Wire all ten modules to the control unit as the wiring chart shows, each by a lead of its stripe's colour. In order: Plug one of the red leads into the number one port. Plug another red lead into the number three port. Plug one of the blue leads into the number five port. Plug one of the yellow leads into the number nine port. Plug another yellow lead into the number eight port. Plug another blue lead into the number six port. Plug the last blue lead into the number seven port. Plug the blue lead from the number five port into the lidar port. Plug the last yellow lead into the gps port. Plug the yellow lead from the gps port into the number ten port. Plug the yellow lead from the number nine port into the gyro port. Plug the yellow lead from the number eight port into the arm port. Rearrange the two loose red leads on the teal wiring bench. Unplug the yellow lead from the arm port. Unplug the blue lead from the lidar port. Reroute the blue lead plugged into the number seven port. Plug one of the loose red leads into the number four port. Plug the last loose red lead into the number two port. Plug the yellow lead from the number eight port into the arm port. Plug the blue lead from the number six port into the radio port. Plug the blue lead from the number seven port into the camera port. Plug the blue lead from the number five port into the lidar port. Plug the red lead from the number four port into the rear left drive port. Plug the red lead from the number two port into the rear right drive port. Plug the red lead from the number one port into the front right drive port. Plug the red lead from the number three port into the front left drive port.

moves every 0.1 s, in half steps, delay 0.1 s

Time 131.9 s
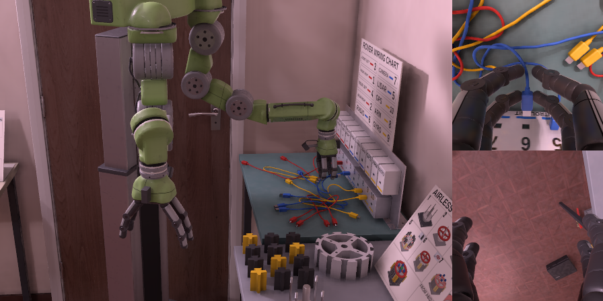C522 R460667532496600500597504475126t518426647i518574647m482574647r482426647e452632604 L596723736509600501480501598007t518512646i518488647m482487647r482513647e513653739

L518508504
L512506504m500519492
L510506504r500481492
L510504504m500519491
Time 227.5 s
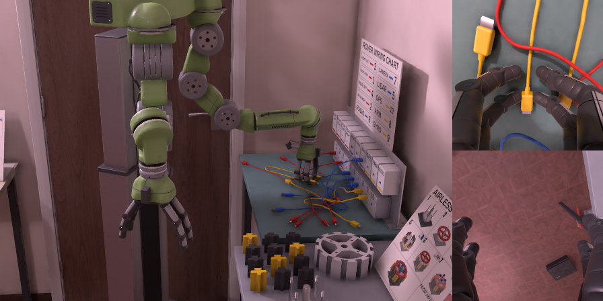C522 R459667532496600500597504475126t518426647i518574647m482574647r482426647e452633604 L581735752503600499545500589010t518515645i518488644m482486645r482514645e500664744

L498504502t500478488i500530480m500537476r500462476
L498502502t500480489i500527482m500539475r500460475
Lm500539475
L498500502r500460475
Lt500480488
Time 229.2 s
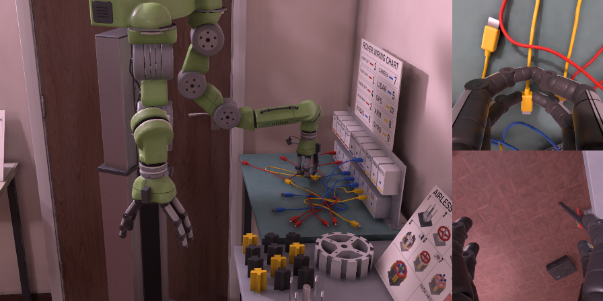C522 R459666532496600500597504475126t518426647i518574647m482574647r482426647e452632604 L581730752503600498545500589000t518507642i518498640m482487645r482512645e500663744

hold
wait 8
L496496498500502500500t500482490i500524485m500537477r500463477
L494492492500506500500t500483490i500523486m500536478r500464478
L490484484500514500500t500481489i500525483m500539475r500461475
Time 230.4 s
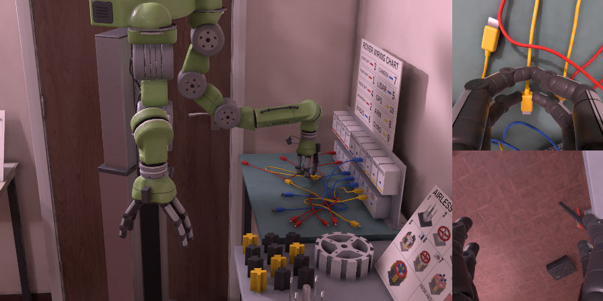C522 R459666532496600500597504475126t518426647i518574647m482574647r482426647e452633604 L581729752503600499546500589000t518507643i518498641m482487645r482512645e500663743

L484476476498520500500t500480488i500526482m500540474r500460474
L481464466498526500500
L477458458500528500500
L479454454500524500500
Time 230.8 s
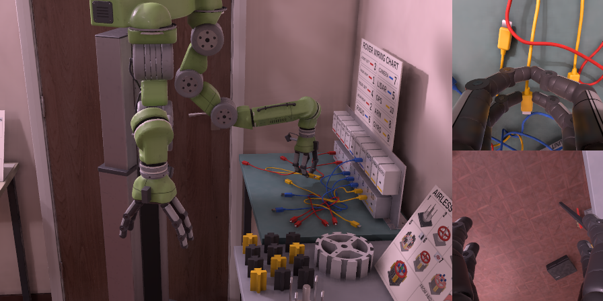C522 R459666532496600500597504475126t518426647i518574647m482574647r482426647e452633604 L578723745503600498559500581000t518507643i518498641m482487645r482512645e496661742

L481454450500516502500
L485456446
L487458446
L487460446498496500500
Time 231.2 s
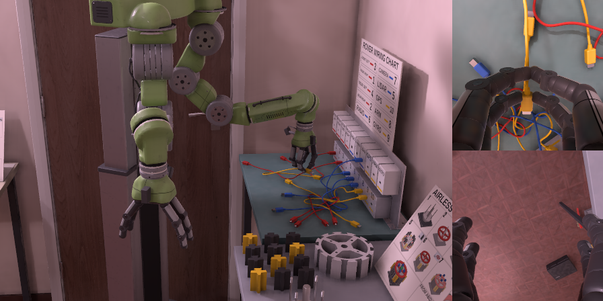C522 R459667532496600500597504475126t518426647i518574647m482574647r482426647e452633604 L575714733502600498567500574000t518507643i518498641m482487645r482512645e494658741

L487460448498494500500
L487466456498494502500
L489472464498496502500
L494480478
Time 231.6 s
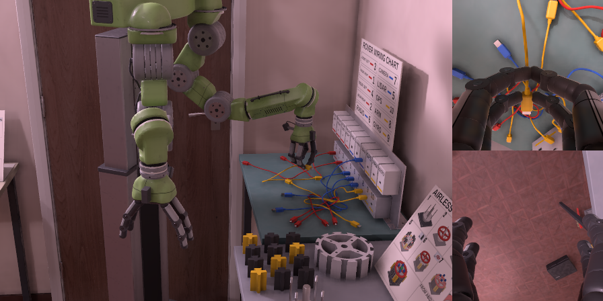C522 R459667532496600500597504475126t518426647i518574647m482574647r482426647e452633604 L572706723502600498564500577000t518507643i518498641m482487645r482512645e494654739

L496488488498498500500
L498496496
Le508516496
Le508516496
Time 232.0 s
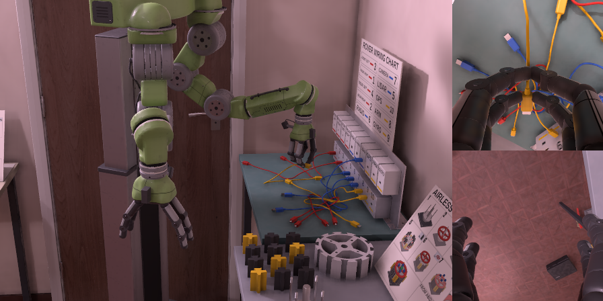C522 R459667532496600500597504475126t518426647i518574647m482574647r482426647e452633604 L571704720502600497563500578000t518507643i518498641m482487645r482512645e494654739

L498498502500500500500
hold
L498500502
hold
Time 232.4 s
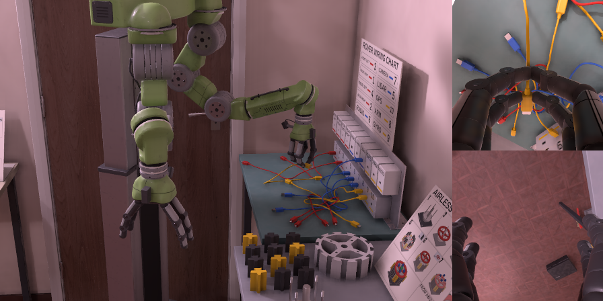C522 R459667532496600500597504475126t518426647i518574647m482574647r482426647e452633604 L571704720502600498563500578000t518507643i518498641m482487645r482512645e494655739

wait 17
L500494500500498500500
L502488496500496500500
L502478492500492500500
L504468486500486500500
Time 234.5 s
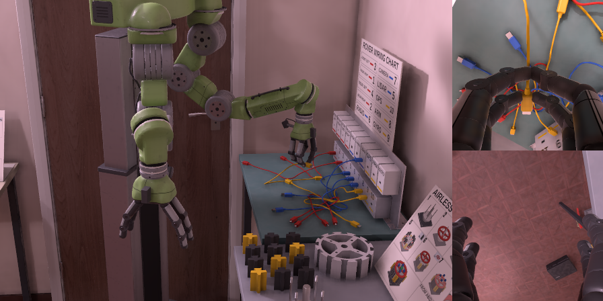C522 R459667532496600500597504475126t518426647i518574647m482574647r482426647e452633604 L572702719502600498561500580000t518507643i518498641m482487645r482512645e495653738

L506456478500482500500
L510448474500478500500
L515448470500472500500
L523456468500468500500
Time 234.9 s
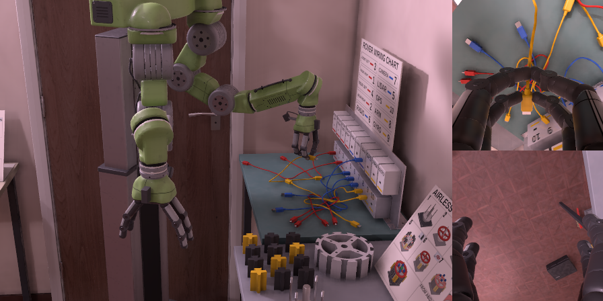C522 R459667532496600500597504475126t518426647i518574647m482574647r482426647e452633604 L574692713503600499546500589000t518507643i518498641m482487645r482512645e499646736

L529472471500466500500
L534488475500464502500
L538502479500464502500
L542512481500464500500
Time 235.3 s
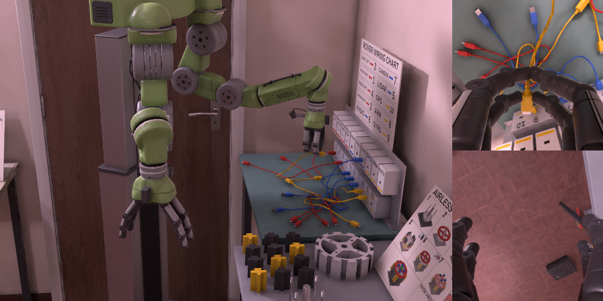C522 R459667532496600500597504475126t518426647i518574647m482574647r482426647e452633604 L579689709502600500525500597000t518507643i518498641m482487645r482512645e506642733

L542518481500464498500
L542518481500464498500
L544520481500464500500
L546520483498466500500
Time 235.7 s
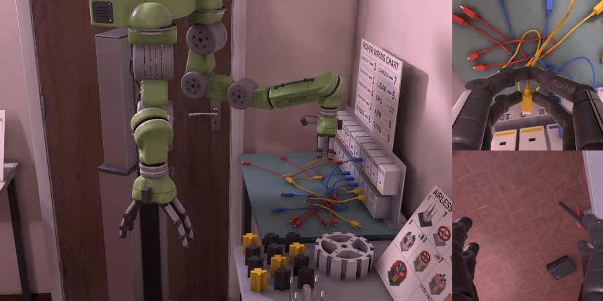C522 R459667532496600500597504475126t518426647i518574647m482574647r482426647e452633604 L588693704501600502495498600000t518507643i518498641m482487645r482513645e517639728

L546520489498474498500
L546516495500482498500
L542512499500488498500
L536508501
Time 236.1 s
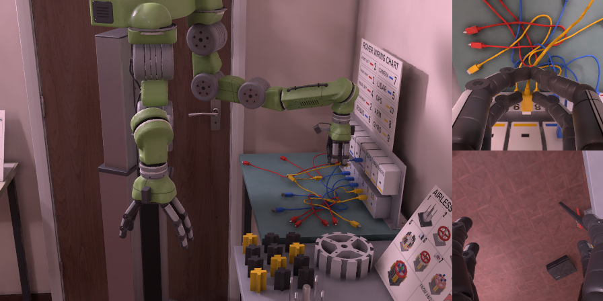C522 R459667532496600500597504475126t518426647i518574647m482574647r482426647e452633604 L597697702500600502480498598000t518507643i518498641m482487645r482513645e526638725

L528508505
L524506506
L520504504
L516502504
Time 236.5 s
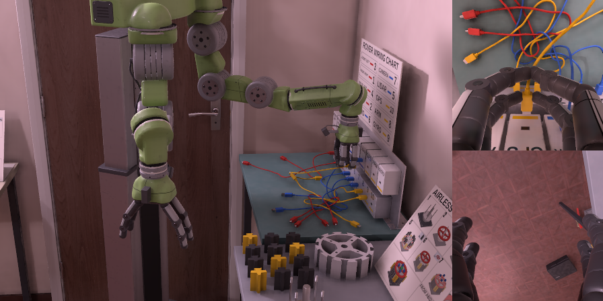C522 R459667532496600500597504475126t518426647i518574647m482574647r482426647e452633604 L603698703500600501480499598000t518507643i518498641m482487645r482513645e531637724

L510502504
L506502504
hold
hold
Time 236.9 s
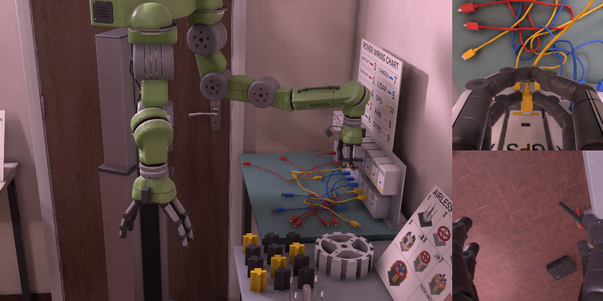C522 R459667532496600500597504475126t518426647i518574647m482574647r482426647e452633604 L605699703501600501480499598000t518507643i518498641m482487645r482513645e532637724

hold
hold
hold
hold
hold
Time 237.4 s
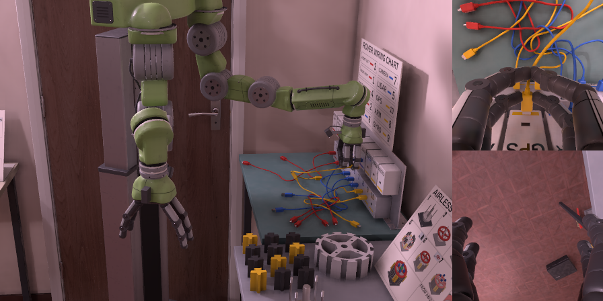C522 R459667532496600500597504475126t518426647i518574647m482574647r482426647e452632604 L605699703501600501480499598000t518507643i518498641m482487645r482513645e532637724

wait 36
L500498502
L502498502
L506500502
L508500504
L512498504
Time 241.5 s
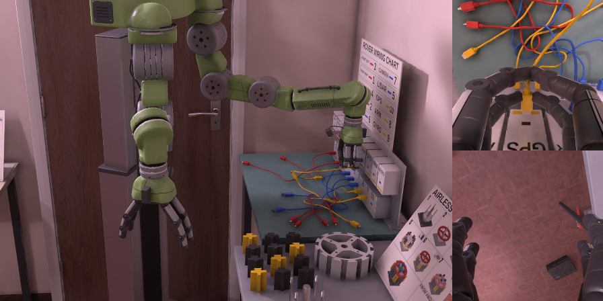C522 R459667532496600500597504475126t518426647i518574647m482574647r482426647e452632604 L606699703501600501480499598000t518507643i518498641m482487645r482513645e533637724

L514498504
L512500502
L510500502
L506500502
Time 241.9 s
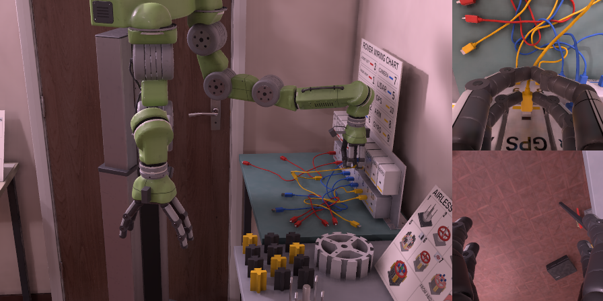C522 R459667532496600500597504475126t518426647i518574647m482574647r482426647e452632604 L609699703501600501480499598000t518507643i518498641m482487645r482513645e535636724

L504498504
L502498504
L504498504
L506498502
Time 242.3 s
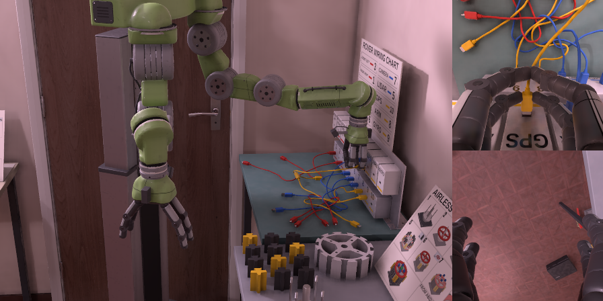C522 R459667532496600500597504475126t518426647i518574647m482574647r482426647e452632604 L610699703501600501480499598000t518507643i518498641m482487645r482513645e537635723

L506498502
hold
hold
Le506508498
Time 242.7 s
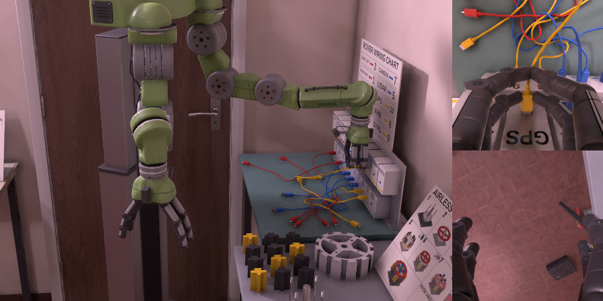C522 R459667532496600500597504475126t518426647i518574647m482574647r482426647e452632604 L611699703501600501480499598000t518507643i518498641m482488645r482513645e538635723

hold
hold
hold
hold
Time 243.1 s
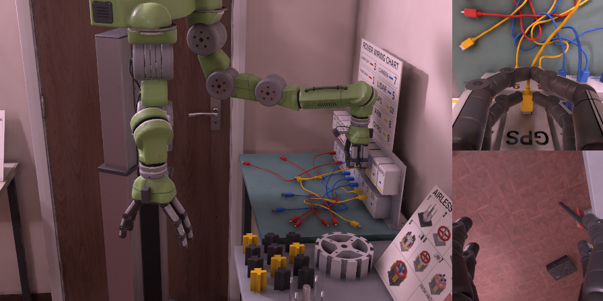C522 R459667532496600500597504475126t518426647i518574647m482574647r482426647e452632604 L611699703501600501480499598000t518507643i518498641m482488645r482513645e538635723

hold
hold
hold
hold
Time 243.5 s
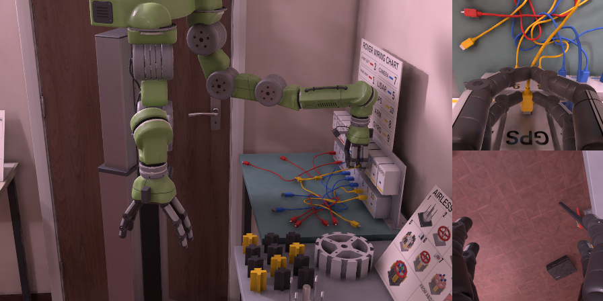C522 R459667532496600500597504475126t518426647i518574647m482574647r482426647e452632604 L611699703501600501480499598000t518507643i518498641m482488645r482513645e538635723

hold
hold
hold
hold
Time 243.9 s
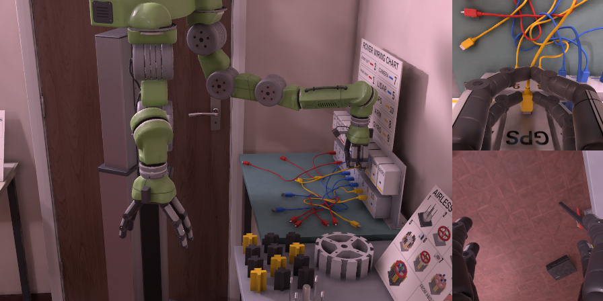C522 R459667532496600500597504475126t518426647i518574647m482574647r482426647e452632604 L611699703501600501480499598000t518507643i518498641m482488645r482513645e538635723

hold
hold
hold
hold
